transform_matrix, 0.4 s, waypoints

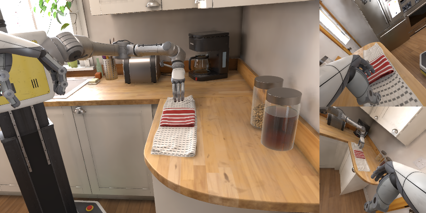R 590 -3 347, 0 6 -100, 0 100 6, 71, tips 12 7 134, 25 95 135, 7 95 135, -12 95 131. L 297 658 78, 6 -5 -100, -76 64 -8, 60, tips 12 -13 134, 25 -89 135, 6 -89 135, -11 -90 131. Camera 1133 -75 492, -74 55 -38, 62 78 -7
right matrix: -1.000 -0.002 0.001 0.590 -0.002 0.998 0.056 -0.003 -0.001 0.056 -0.998 0.347; gripper: 0.071; thumb: 0.012 0.007 0.134; index: 0.025 0.095 0.135; middle: 0.007 0.095 0.135; ring: -0.012 0.095 0.131
left matrix: -0.645 -0.761 0.064 0.297 -0.764 0.643 -0.050 0.658 -0.003 -0.082 -0.997 0.078; gripper: 0.060; thumb: 0.012 -0.013 0.134; index: 0.025 -0.089 0.135; middle: 0.006 -0.089 0.135; ring: -0.011 -0.090 0.131

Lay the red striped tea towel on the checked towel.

right matrix: -1.000 -0.002 0.002 0.590 -0.002 0.998 0.056 -0.004 -0.002 0.056 -0.998 0.347; thumb: 0.012 0.008 0.134; middle: 0.007 0.094 0.135
left matrix: -0.429 -0.900 0.077 0.265 -0.903 0.427 -0.039 0.642 0.002 -0.086 -0.996 0.165; ring: -0.011 -0.089 0.131
